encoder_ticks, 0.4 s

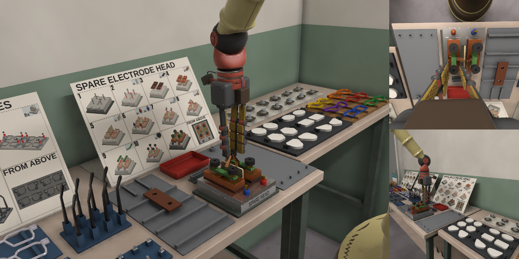R joints -8 22 32 84 0 41 161, 624 79 927, -1 -1 -100, -46 89 0, 30. Torso joints 259. Base. Camera -192 401 1342, 89 -25 -38, -29 -96 -5
1962,2302,2418,3004,2045,2518,3876,30,259,0,0,2048

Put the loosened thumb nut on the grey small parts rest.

1961,2301,2418,3004,2044,2518,3876,15,259,0,0,2048
